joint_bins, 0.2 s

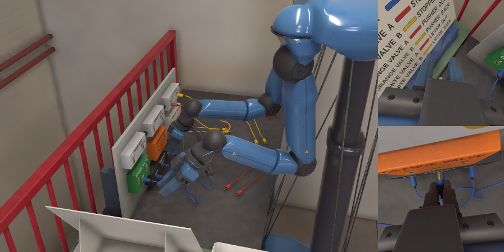R joints -31 11 92 -13 -80 29, 546 2 142, 45 0 -89, 1 -100 0, 12. L joints 27 -16 136 -1 -72 1, 429 398 273, 65 35 -67, 47 -88 0, 28. Torso joints 772. Base. Camera 32 1381 1157, 25 -81 -53, -96 -28 -3

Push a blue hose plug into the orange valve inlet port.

129 130 125 128 129 127 0 128 128 128 128 128 128 76 128 128 128 128
